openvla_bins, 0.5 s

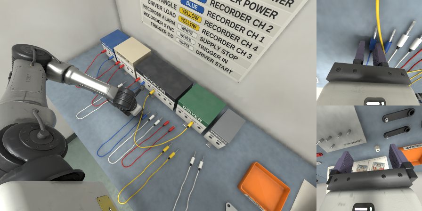R 437 508 358, 0 47 88, -64 -67 36, 94. L -115 28 738, 14 32 94, 75 59 -31, 24. Base. Head 50 62. Camera 1512, 0 -47 -88

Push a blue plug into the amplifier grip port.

128 128 128 128 128 128 255 132 135 134 128 128 128 65 128 128 128 128 128
